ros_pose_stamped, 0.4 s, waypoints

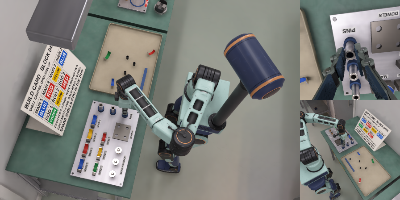R 370 137 92, -2 0 -100, -16 99 0, 21. Base. Camera 256 789 1641, 0 -43 -90, -97 -21 10
pose: {position: {x: 0.3700, y: 0.1374, z: 0.0921}, orientation: {x: 0.081, y: -0.997, z: 0.001, w: 0.009}}
gripper: {position: 0.0210}
base: {forward: 0.0000, left: 0.0000, turn_left: 0.000}

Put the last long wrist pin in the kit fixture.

pose: {position: {x: 0.3691, y: 0.1377, z: 0.0906}, orientation: {x: 0.081, y: -0.997, z: 0.002, w: 0.008}}
gripper: {position: 0.0000}
base: {forward: -0.0003, left: -0.0006, turn_left: -0.001}
